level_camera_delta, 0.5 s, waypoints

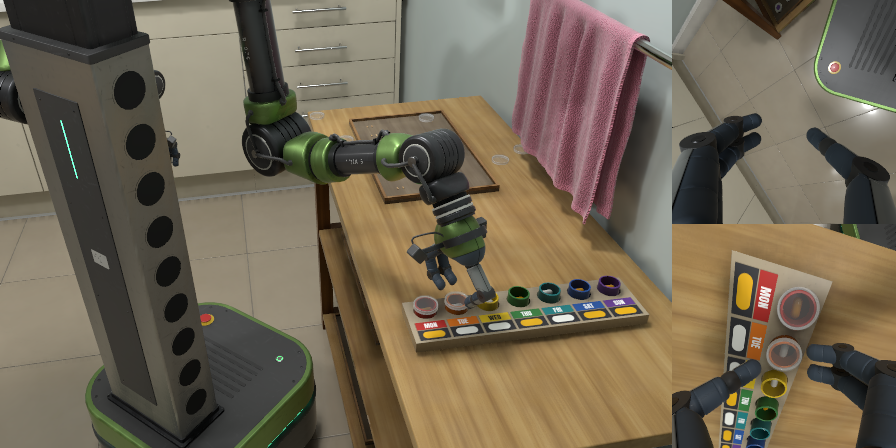R 176 678 801, 6 100 2, -48 1 88, 44, tips 0 -31 129, 12 30 130, -12 30 131. L -459 795 1457, 15 94 31, -43 34 -84, 49, tips 0 34 146, 12 -33 147, -12 -33 147. Base. Camera 1482, -1 55 83, 100 3 0

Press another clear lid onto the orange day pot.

R501502498504500510486t500508500i500492500m500492499 L500500500500500500501t500500500i500500500m500500500 B500500500
